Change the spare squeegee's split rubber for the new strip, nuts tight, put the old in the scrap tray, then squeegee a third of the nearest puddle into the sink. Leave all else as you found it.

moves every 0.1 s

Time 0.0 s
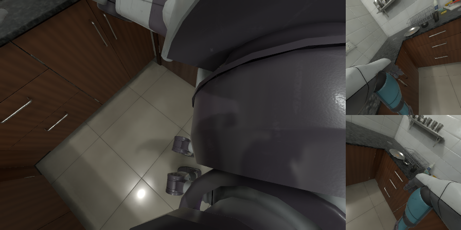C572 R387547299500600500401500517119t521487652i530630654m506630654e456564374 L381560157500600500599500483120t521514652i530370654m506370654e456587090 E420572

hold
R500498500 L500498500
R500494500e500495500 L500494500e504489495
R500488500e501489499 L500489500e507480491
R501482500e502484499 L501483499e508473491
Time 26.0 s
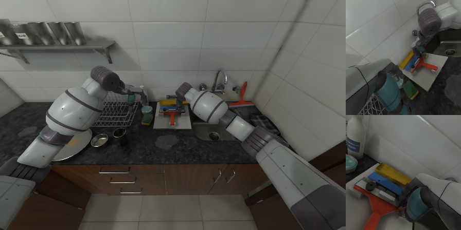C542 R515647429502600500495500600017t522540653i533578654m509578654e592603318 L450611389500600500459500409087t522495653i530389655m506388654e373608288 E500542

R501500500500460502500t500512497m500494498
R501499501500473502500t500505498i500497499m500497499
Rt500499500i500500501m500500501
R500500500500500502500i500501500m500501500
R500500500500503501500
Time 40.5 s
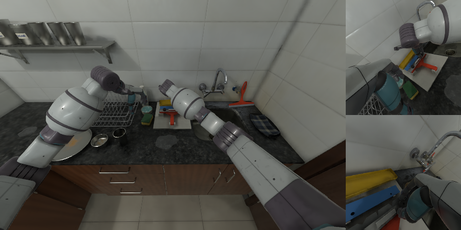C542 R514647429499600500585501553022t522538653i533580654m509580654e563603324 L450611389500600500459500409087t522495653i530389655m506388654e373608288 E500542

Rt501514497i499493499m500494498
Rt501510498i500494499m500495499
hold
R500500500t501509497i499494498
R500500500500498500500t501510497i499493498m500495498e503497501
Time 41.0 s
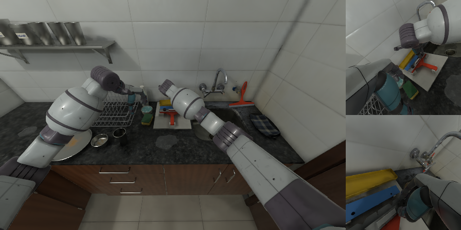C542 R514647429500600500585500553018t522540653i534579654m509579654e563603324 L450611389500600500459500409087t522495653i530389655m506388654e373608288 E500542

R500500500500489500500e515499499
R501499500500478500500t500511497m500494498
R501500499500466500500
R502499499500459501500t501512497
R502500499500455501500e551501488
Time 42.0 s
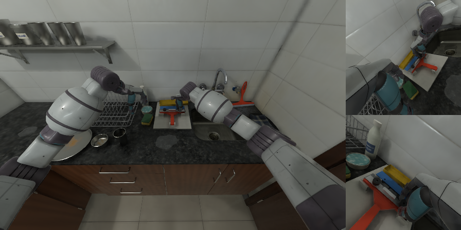C542 R515647429501600500475500597018t522540653i534579654m509578654e596601317 L450611389500600500459500409087t522495653i530389655m506388654e373608288 E500542

R500500500500479502500
hold
hold
Rt501511497
R499500501499501501500t500505498i499497499m500498499
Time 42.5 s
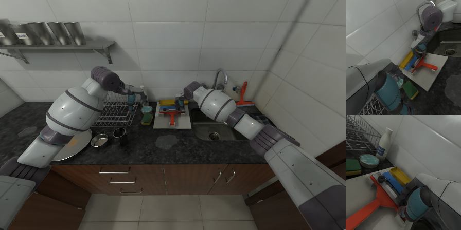C542 R515647429500600500464500593018t522540653i534579654m509578654e599600317 L450611389500600500459500409087t522495653i530389655m506388654e373608288 E500542

R499500501499502501500t500499500i500501500m500500501
R498500501500503500500m500501500
R499500501500507500500
R499500500500521500500t501500500i500501500m500502500
R499500500500536500500t501500500i500502500m500502500
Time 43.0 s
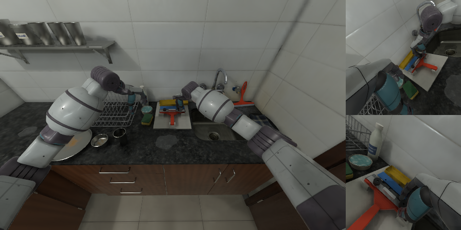C542 R515647429499600499484501599022t522538653i534580654m509580654e596601317 L450611389500600500459500409087t522495653i530389655m506388654e373608288 E500542

R498501500500547499500t501498500i500503500m500503500e470508508
R498500501500556498500i500502500
R498499502500562498500
R497500501500564498500t500497500e428496518
R498500500500555497500t499502500i500498500m500498500
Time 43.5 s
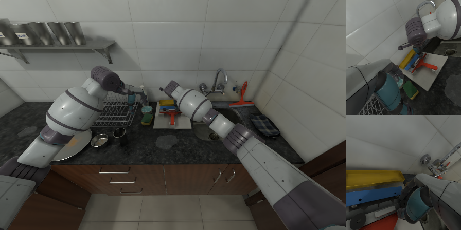C542 R514647429497600500574503567027t522535653i534582654m509582654e573604322 L450611389500600500459500409087t522495653i530389655m506388654e373608288 E500542

R499499499500532497500t499504500i500496500m500496500
Rm500501500
Rt500503500i500496500
Ri500501500m500499500
Rt501505498i499499499m499496499
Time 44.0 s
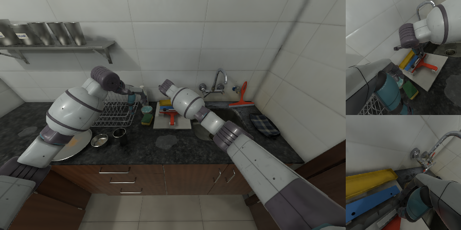C542 R514647429499600500585501553021t521538653i534579654m509582654e563602325 L450611389500600500459500409087t522495653i530389655m506388654e373608288 E500542

hold
Rt500505499i500498500m500496499
R500499500500496500500t500505499i500498500m500495499
R500499500500487500500t500507499i500497500
R501500500500475500500t501508498
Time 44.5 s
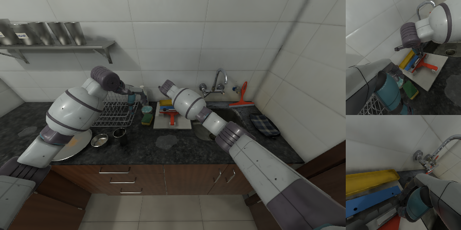C542 R514647429500600500581501559019t522540653i534578654m509580654e565603324 L450611389500600500459500409087t522495653i530389655m506388654e373608287 E500542

R502500500500465500500t500509498i499497499m500495498e544504491
R502500499500458501500t500510497i499496499m500494498
R502499499500455501500t499511497i499495499
R502499499500455502500e546497488
R501499500500455502500t499512497i500494499m500493498
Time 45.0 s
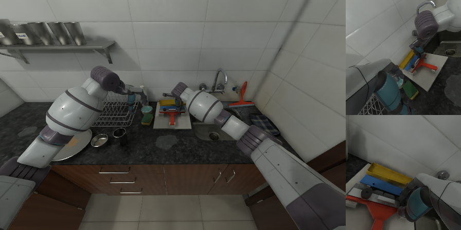C542 R515647429501600499515501599018t522540653i533577654m509580654e587603319 L450611389500600500459500409087t522495653i530389655m506388654e373608288 E500542

R502499501500456502500i500494498
R502499501500459502500
R502499501500468502500t500507498i499497499m500496499
Rt500501499i499500500m500500499
R500499501500497502500t500499500i500501501m500501500e504497500
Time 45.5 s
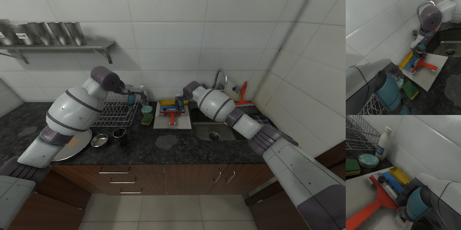C542 R515647429501600500465501594019t522539653i533578654m509580654e597600317 L450611389500600500459500409087t522495653i530389655m506388654e373608287 E500542

R499499500500503501500i500501500m500501500
R500499500500510501500i500501500m500501500
R499500500500526500500t500499500i500502500m500501500
R499500500500540500500t500497500i500505500m500504500
R498500500500550499500t500496500e465509509
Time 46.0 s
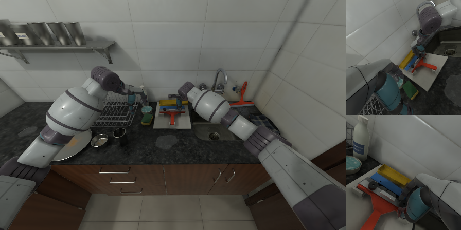C542 R515647429499600499505501600025t522537653i534581655m509583655e593602318 L450611389500600500459500409087t522495653i530389655m506388654e373608288 E500542

R498500500500557499500i500503500
R497500501500562498500t500498500m500500499e436500517
R497500501499564498500t499501500i500499500m500499500
R497499501499549497500t499505500i500496500m500496500
R498501499499525497500i500494500m500496500
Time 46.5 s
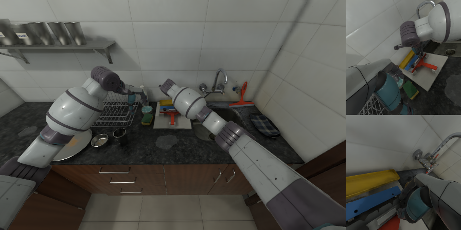C542 R514647430498600499584502554025t521537653i534581655m509583655e565602324 L450611389500600500459500409087t522495653i530389655m506388654e374608287 E500542

Rt500504500m500499500
Rt500501499i500499499m500499499
Rt501505498i499499499m500497499
Rt501506498
Rt500504499m500498499
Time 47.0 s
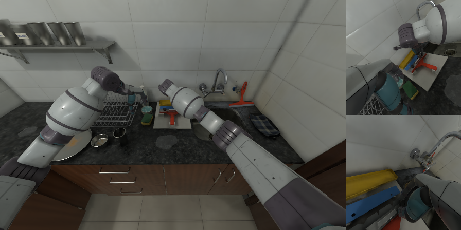C542 R514647430499600499585501552020t522540652i533579654m509582654e562602325 L450611389500600500459500409087t522495653i530389655m506388654e373608288 E500542

Rt500504499i500498499m500497499
R500500499500493500500t500505499i500497499
R501500499500483500500t501506499i500496499m500496499e524503497
R502500500500471500500
R502499500500462501500t500507498m499495498
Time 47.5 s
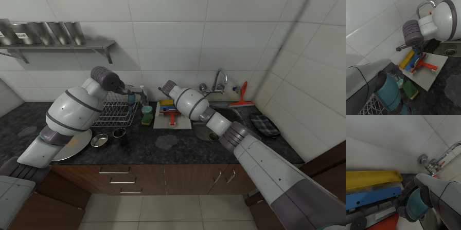C542 R514646430501600499567500574018t522540653i534577654m509581654e570602324 L450611388500600500459500409087t522495653i530389655m506388654e373608287 E500542

R502500499500457501500t500509497i499496499e551503487
R502500499500455502500t499510497m500495498
R502500499500455502500t499510497i499495499
R502500500500455502500m500494498e540494489
R502500500501457502500
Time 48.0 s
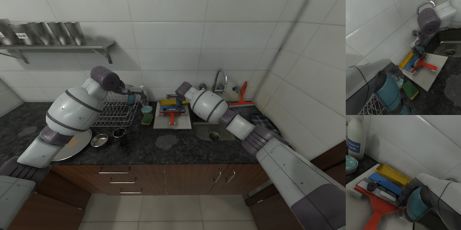C542 R515647429501600499495501600017t522541652i533577654m509581654e592602318 L450611389500600500459500409087t522495653i530389655m506388654e373608288 E500542

R502499500500461502500
R501499500500473502500t500505499i500498499m500497499
Rt500499500i500501500m501500500
R500500501500499502500m500501500
R499500500500504501500i500501500m500501500
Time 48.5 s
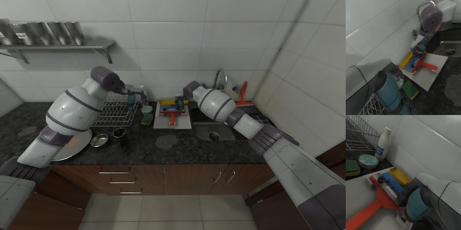C542 R515647429500600500466500594020t522539653i533578654m509581654e598600317 L450611389500600500459500409087t522495653i530389655m506388654e373608288 E500542

R499500500500515500500t500500499i500501500m500501500
R499500500500532500500t500499500i500502500m500502500e482513500
R499501499499545500500t500498500i500503500m500502500
R499501499499554499500
R499499501500560498500t500499500m500500499e444504514
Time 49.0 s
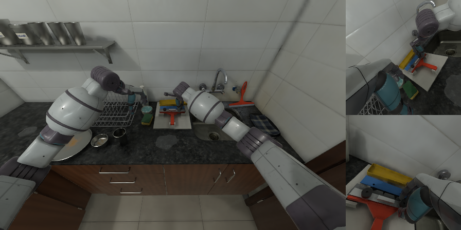C542 R515647429498600499532502595025t522537652i534581654m509584654e587605318 L450611389500600500459500409087t522495653i530389655m506388654e373608288 E500542

R498500501500564498500m500499500
R498500501500561497500t499499501i500500501e429490518
R498500500500539497500t499502501i500497501m500497501
R499499500500516497500i500501501m500496501
Rt500500499i500499500m500501500
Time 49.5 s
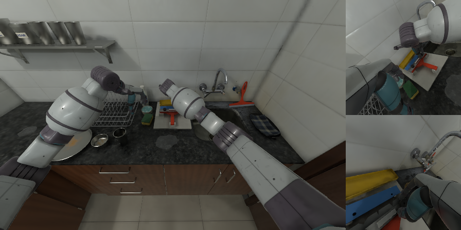C542 R515647429498600500585501552022t521539653i534581655m509581655e563603324 L450611388500600500459500409087t522495653i530389655m506388654e374608287 E500542

Rt501503499i500498499m500500499
Rt501510497i499492498m500495498
R499500500500500499500t501511498
Rt500507499i499495499m500496500
R500500500500498500500t501507499i499495499
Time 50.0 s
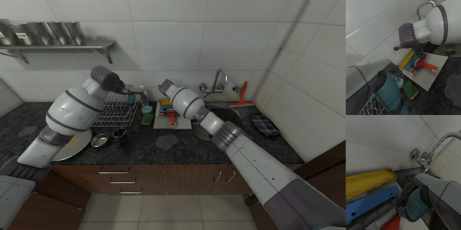C542 R514647429500600500585500553018t521541653i533579655m509580654e562603324 L450611389500600500459500409087t522495653i530389655m506388654e373608287 E500542

R501500500500490500500t501507498m500497499
R501500500500479500500t501508498i500493499
R501500500500467500500m500496499
R501500500500459501500t501509498i499493498e548504489
R501500499500456501500t501510497m500495498
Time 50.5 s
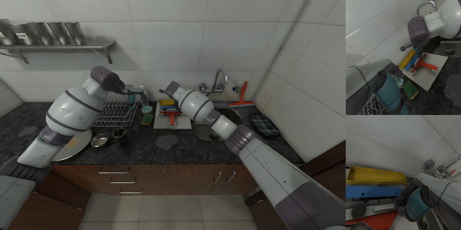C542 R515646429501600499550500587018t522541653i534578655m509579654e576605321 L450611389500600500459500409087t522495653i530389655m506388654e373608288 E500542

R502500499500455502500t501512497i499492498
R501501499500454502500t501513496i499492498e543496489
R501500500500455502500
R500500500500458502500
R500501501500464502500
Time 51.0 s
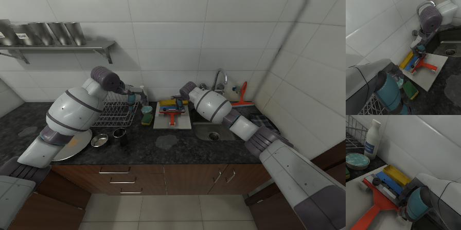C542 R515647429501600500476501597017t521541653i534578655m509579654e595602317 L450611389500600500459500409087t522495653i530389655m506388654e373608288 E500542

R500500501500478502500
R499500501500491502500
hold
hold
R499500499499502501500t501510497i499495498m500496499
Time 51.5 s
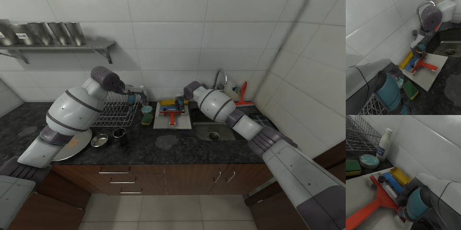C542 R515647430500600500463500593017t521541653i534578655m509579654e597601317 L450611389500600500459500409087t522495653i530389655m506388654e373608288 E500542

R500500499499503500500t500503499i500498499m500499499
R499500499500504500500t500499500i500501500m500501500
R499500499500507500500
R499501499500521500500t500499500i500501500m500501500
R498501500500536500500i500501500m500501500e482507504
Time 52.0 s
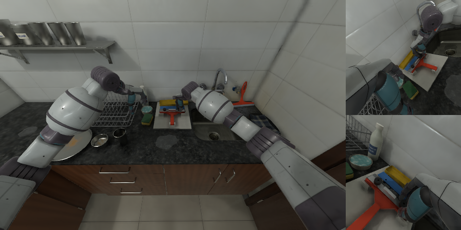C542 R515647429499600499484501599021t520538653i534579655m509581654e596603316 L450611389500600500459500409087t522495653i530389655m506388654e373608288 E500542

R498501500500548499500t501497500i500503500m500503500
R498500501499556499500t501496500i500504500m500504500
R498500501499561498500m500503500e440502516
R498500501500564498500t500497500m500501500
R498499500500555497500t500503501i500495500m500498501
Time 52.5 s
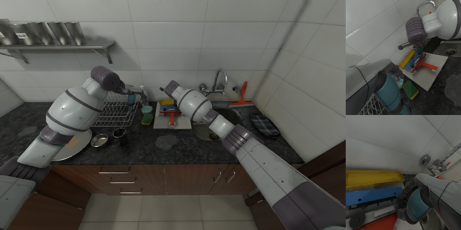C542 R515647429497600499574503567029t521534653i534584655m509584654e573605322 L450611389500600500459500409087t522495653i530389655m506388654e373608288 E500542

R498500499500532497500m500496501
R500499499500512497500t500505500i499494499
Rt500502499i499498499m500499499
Rt500504498i499498499m500499499
R500500500t501508497i499496499m500497498
